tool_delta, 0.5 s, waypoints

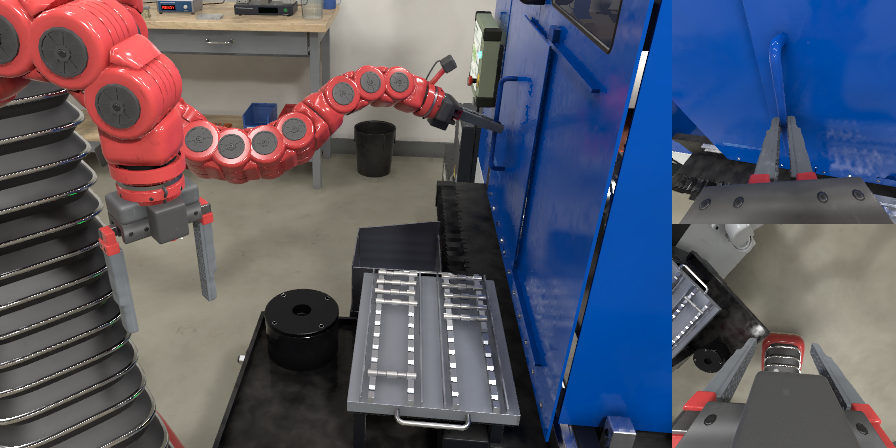R -180 395 532, 0 100 0, -78 0 -62, 80. L 321 425 1167, 92 37 10, 11 0 -99, 10. Camera 856, 0 49 87, 100 0 0

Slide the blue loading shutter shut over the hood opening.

R500499500500500500500 L500494500499500500497
